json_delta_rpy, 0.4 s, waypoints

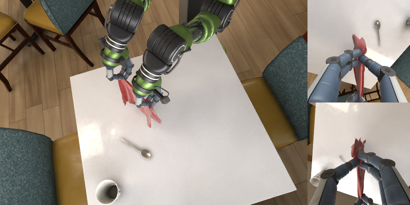R 640 0 233, 7 -3 -100, -95 29 -8, 0, tips 0 -5 142, 12 6 145, -12 6 145. L 683 137 233, 8 -2 -100, 92 -38 8, 0, tips 0 7 145, 12 -3 147, -12 -3 147. Camera 886 342 879, -29 -27 -92, -48 87 -10

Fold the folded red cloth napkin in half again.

{"right": {"position": {"x": 25.3, "y": -17.4, "z": 6.2}, "rotation": {"roll": -0.2, "pitch": -0.9, "yaw": 1.3}, "thumb": {"thumb_x": 0.0, "thumb_y": 22.1, "thumb_z": -13.5}, "index": {"index_x": 0.0, "index_y": -19.8, "index_z": -10.7}, "middle": {"middle_x": 0.0, "middle_y": -20.0, "middle_z": -10.8}}, "left": {"position": {"x": 21.4, "y": -16.2, "z": 5.9}, "rotation": {"roll": -0.2, "pitch": -1.3, "yaw": -1.5}, "thumb": {"thumb_x": 0.0, "thumb_y": -30.6, "thumb_z": -20.7}, "index": {"index_x": 0.0, "index_y": 24.6, "index_z": -14.6}, "middle": {"middle_x": 0.0, "middle_y": 24.5, "middle_z": -14.6}}}
